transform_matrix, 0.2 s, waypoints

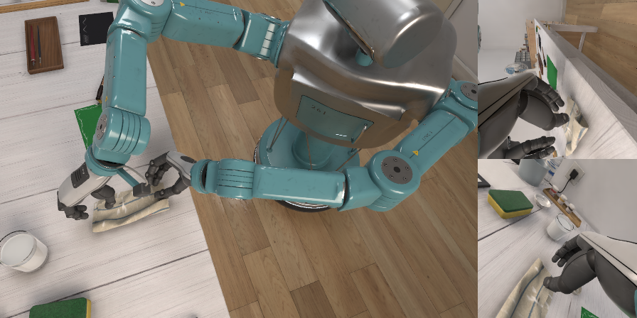R 720 -374 804, 0 1 -100, 73 -68 -1, 34, tips 15 23 124, 21 71 125, 4 72 125. L 618 -298 783, 53 -49 -69, 64 77 -5, 15, tips 15 -32 124, 21 -62 125, 4 -62 125. Camera 840 -50 1430, -49 -16 -86, -42 91 7
right matrix: 0.684 0.729 -0.001 0.720 0.729 -0.684 0.007 -0.374 0.004 -0.005 -1.000 0.804; gripper: 0.034; thumb: 0.015 0.023 0.124; index: 0.021 0.071 0.125; middle: 0.004 0.072 0.125
left matrix: -0.555 0.640 0.532 0.618 0.416 0.767 -0.488 -0.298 -0.720 -0.049 -0.692 0.783; gripper: 0.015; thumb: 0.015 -0.032 0.124; index: 0.021 -0.062 0.125; middle: 0.004 -0.062 0.125

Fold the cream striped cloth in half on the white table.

right gripper: 0.033; thumb: 0.015 0.022 0.124; index: 0.021 0.070 0.125
left matrix: -0.555 0.640 0.532 0.618 0.417 0.767 -0.488 -0.298 -0.720 -0.049 -0.692 0.775
